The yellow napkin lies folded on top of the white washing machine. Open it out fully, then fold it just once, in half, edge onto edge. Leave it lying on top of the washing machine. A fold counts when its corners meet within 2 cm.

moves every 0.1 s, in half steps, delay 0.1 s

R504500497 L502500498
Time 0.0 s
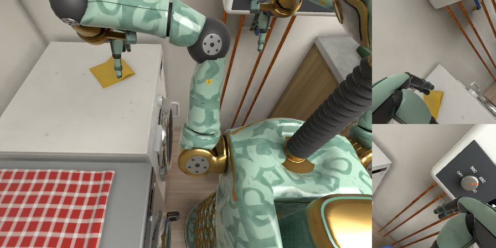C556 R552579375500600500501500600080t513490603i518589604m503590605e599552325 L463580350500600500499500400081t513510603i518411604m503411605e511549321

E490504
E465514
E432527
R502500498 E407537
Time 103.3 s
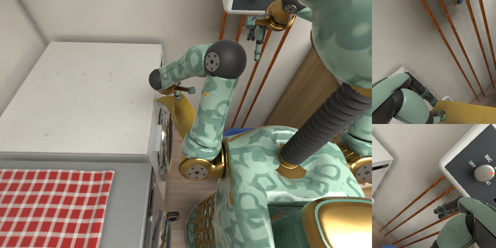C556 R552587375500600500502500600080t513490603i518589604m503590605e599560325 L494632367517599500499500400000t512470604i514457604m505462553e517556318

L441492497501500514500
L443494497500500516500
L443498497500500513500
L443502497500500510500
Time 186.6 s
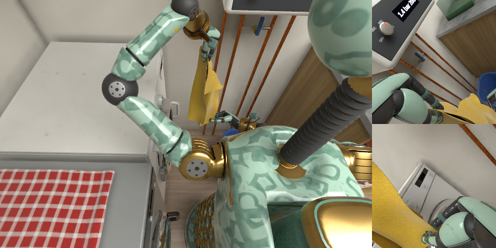C556 R530664365402495479479531593000t513532606i514545606m505537562e624649326 L519592370500600501437501422000t506469604i515460604m505463552e468575320

Rt501511496i501490497m500500499
Rt502517493i503483493m500500497
Rt503521491i504480491
Rm500500497
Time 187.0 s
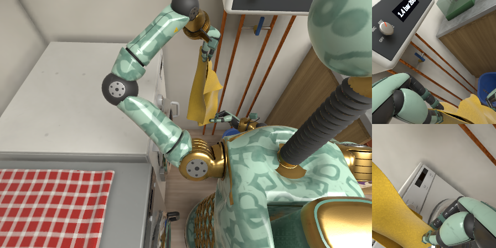C556 R530664365402495479479531593000t512532606i514544606m505537560e624649326 L519592370500600501437501422000t506469604i515460604m505463552e468575320

Rm500500497
hold
Rm500500497
hold
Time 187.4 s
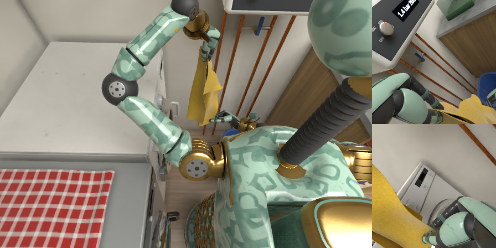C556 R530664365402495479479531593000t512533605i514544606m505537557e624649326 L519592370500600501437501422000t506468604i515460604m505463552e468575320

Rm500500498
Rm500500498
Rm500500498
Rm500501498
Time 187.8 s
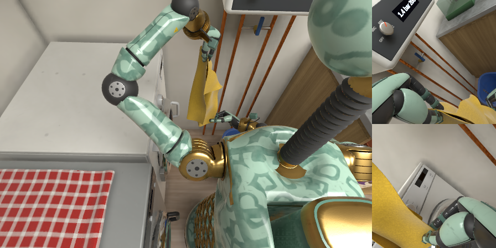C556 R530664365402495479479531593000t512533605i514544606m505537554e624649326 L519592370500600501437501422000t506468604i515460604m505463552e468575320

hold
hold
hold
hold
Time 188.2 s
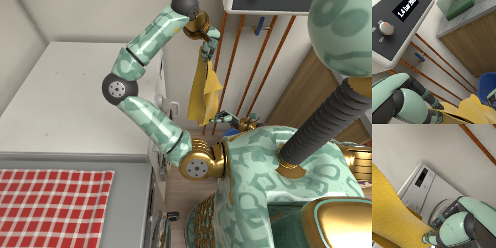C556 R530664365402495479479531593000t512533605i514544606m505538553e624649326 L519592370500600501437501422000t506468604i515460604m505463552e468575320

hold
hold
hold
hold
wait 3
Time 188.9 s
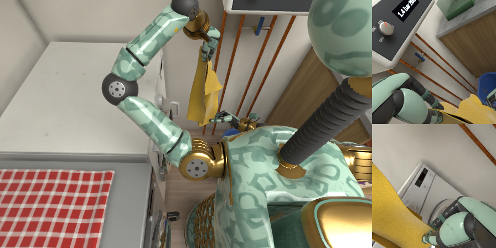C556 R530664365402495479479531593000t512533605i514544606m505538553e624649326 L519592370500600501437501422000t506468604i515460604m505463552e468575320

hold
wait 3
R517490489485504499500 L503506504498496499500
R534480481471506496500e522524448 L503512508497494496500
R541476476467508494500e520524443 L503514508496492495500
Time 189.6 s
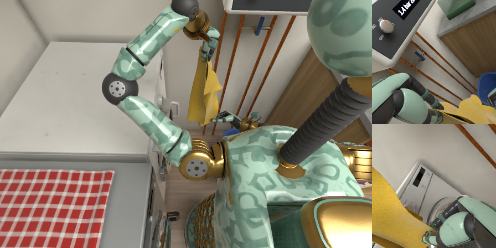C556 R534662364402494482482541589000t512533605i514544606m505538553e627652320 L519594371502600499439501421000t506468604i515460604m505463552e468576320

R541476476468508493500e520512456 L501514507496492495500
R542478479468510493500 L502514510498492495500
R540476480467510494500 L501514512498492495500
R539474482464508495500e536476500 L501514512498492495500
